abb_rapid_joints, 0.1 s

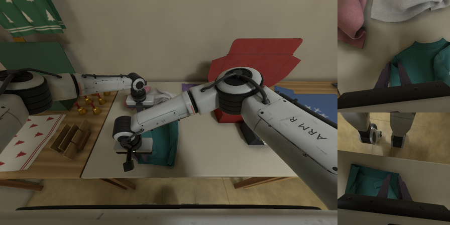R joints 87 -13 -113 86 -92 68 -79, 319 124 15, 0 0 -100, 1 100 0, 24. L joints 86 20 -111 68 95 -68 47, 550 139 14, 0 0 -100, -1 -100 0, 28. Torso joints 346. Base. Head 0 50. Camera 146 0 551, 64 0 -76, 0 -100 0
T_ROB_R: MoveAbsJ [87.0,-13.2,-112.8,85.7,-91.5,67.9,-79.4], vmax, fine, tool0;
T_ROB_R: g_MoveTo 24.4;
T_ROB_L: MoveAbsJ [86.2,20.1,-111.2,67.7,95.4,-67.8,46.7], vmax, fine, tool0;
T_ROB_L: g_MoveTo 27.6;
Set_torso [345.9];
Set_base [0.0,0.0,0.0];
Set_head [-0.1,49.9];

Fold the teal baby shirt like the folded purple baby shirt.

T_ROB_R: MoveAbsJ [86.7,-13.1,-112.9,85.5,-91.6,67.6,-79.7], vmax, fine, tool0;
T_ROB_R: g_MoveTo 20.4;
T_ROB_L: MoveAbsJ [85.9,19.9,-111.4,67.3,95.3,-67.6,46.6], vmax, fine, tool0;
T_ROB_L: g_MoveTo 23.7;
Set_base [0.0,0.1,0.0];
Set_head [-0.1,49.8];
